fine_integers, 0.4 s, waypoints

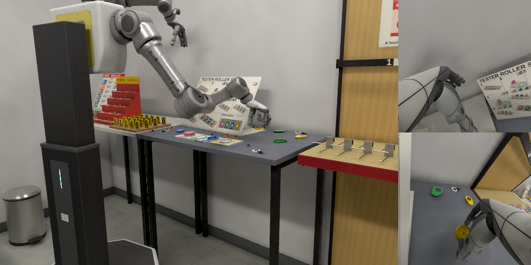R 522 -597 910, 8 4 -100, 47 -88 0, 23, tips 15 23 122, 17 75 124, 7 49 68, -11 47 61. L 674 -41 1348, 0 0 -100, -100 0 0, 104, tips 9 10 133, 25 -112 135, 7 -113 135, -11 -113 131. Base. Camera -953 -1141 1196, 84 51 -19, 51 -86 -3
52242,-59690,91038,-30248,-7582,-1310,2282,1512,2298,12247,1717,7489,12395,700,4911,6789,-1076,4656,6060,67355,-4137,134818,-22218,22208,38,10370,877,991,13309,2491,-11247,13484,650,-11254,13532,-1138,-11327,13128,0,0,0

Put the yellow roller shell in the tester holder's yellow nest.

54612,-61368,91920,-27390,-14404,-1341,736,1607,3765,11848,1926,6070,11862,702,4913,6781,-1074,4659,6052,67392,-4104,134799,-22226,22213,23,10370,877,991,13309,2491,-11247,13484,650,-11254,13532,-1139,-11327,13128,-3,5,0
